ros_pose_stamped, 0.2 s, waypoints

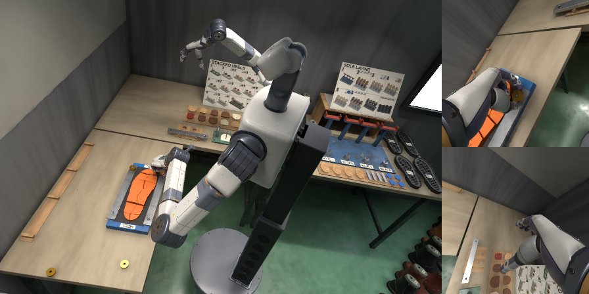R 538 -317 432, 0 0 -100, 100 0 0, 96, tips 15 -12 123, 21 106 124, 4 106 125, -13 107 122, -28 104 102. L 438 61 53, 0 0 -100, -98 21 0, 10, tips -1 -29 124, 30 -64 125, 7 -45 70, -10 -41 62, -22 -41 55. Camera -39 786 1066, 22 -70 -68, -89 -43 16
right_pose: {position: {x: 0.5382, y: -0.3169, z: 0.4319}, orientation: {x: -0.707, y: -0.707, z: 0.000, w: 0.000}}
right_gripper: {position: 0.0960}
right_thumb: {thumb_x: 0.0150, thumb_y: -0.0120, thumb_z: 0.1231}
right_index: {index_x: 0.0211, index_y: 0.1056, index_z: 0.1242}
right_middle: {middle_x: 0.0040, middle_y: 0.1062, middle_z: 0.1253}
right_ring: {ring_x: -0.0125, ring_y: 0.1067, ring_z: 0.1216}
right_little: {little_x: -0.0281, little_y: 0.1044, little_z: 0.1022}
left_pose: {position: {x: 0.4380, y: 0.0613, z: 0.0527}, orientation: {x: 0.629, y: -0.778, z: -0.002, w: 0.002}}
left_gripper: {position: 0.0103}
left_thumb: {thumb_x: -0.0006, thumb_y: -0.0288, thumb_z: 0.1243}
left_index: {index_x: 0.0300, index_y: -0.0635, index_z: 0.1252}
left_middle: {middle_x: 0.0070, middle_y: -0.0446, middle_z: 0.0696}
left_ring: {ring_x: -0.0099, ring_y: -0.0410, ring_z: 0.0620}
left_little: {little_x: -0.0217, little_y: -0.0409, little_z: 0.0550}

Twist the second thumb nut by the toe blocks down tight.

right_pose: {position: {x: 0.5380, y: -0.3170, z: 0.4320}, orientation: {x: -0.707, y: -0.707, z: 0.000, w: 0.000}}
left_pose: {position: {x: 0.4377, y: 0.0608, z: 0.0530}, orientation: {x: 0.628, y: -0.778, z: -0.002, w: 0.002}}
left_gripper: {position: 0.0192}
left_thumb: {thumb_x: 0.0137, thumb_y: -0.0227, thumb_z: 0.1243}
left_index: {index_x: 0.0162, index_y: -0.0686, index_z: 0.1252}
left_middle: {middle_x: 0.0069, middle_y: -0.0446, middle_z: 0.0691}
left_ring: {ring_x: -0.0099, ring_y: -0.0410, ring_z: 0.0613}
left_little: {little_x: -0.0215, little_y: -0.0409, little_z: 0.0542}
